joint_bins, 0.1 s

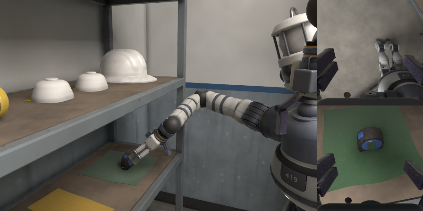R joints 144 80 42 120 -134 -82 101, 416 -495 830, 39 -56 -73, -82 -57 0, 120. L joints 170 38 66 85 -44 -112 46, 339 221 1134, 0 0 -100, 0 -100 0, 120. Torso joints 404. Camera 748 501 1309, -38 -90 -23, -92 39 0

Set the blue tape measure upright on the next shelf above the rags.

126 130 126 119 126 141 118 255 128 128 128 128 128 128 128 255 128
